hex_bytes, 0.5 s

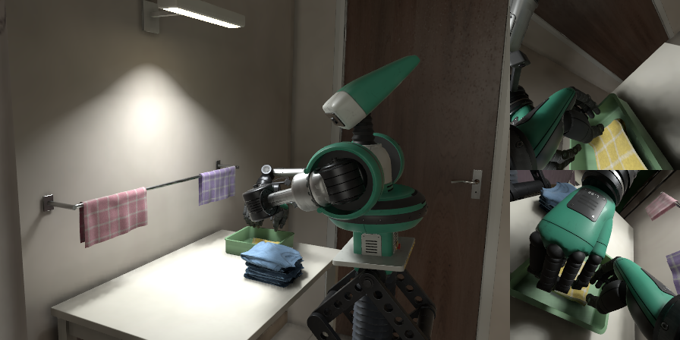R 22 501 1800, 0 100 2, -47 2 -88, 19, tips 15 30 124, 21 64 125, 4 64 125, -13 64 122, -27 66 109. L 101 501 1763, -13 96 24, -48 15 -87, 19, tips 15 -30 125, 21 -64 125, 4 -64 125, -13 -65 122, -28 -66 109. Base. Camera 1414, 0 15 99, 100 -1 0

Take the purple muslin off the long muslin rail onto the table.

7F98047E7800800800C288007D880080382D80580082880180582A8077FF8248007FE8147E07F57EA806C388008288008007DD80B8007DE8068007E78008047D8800800800800
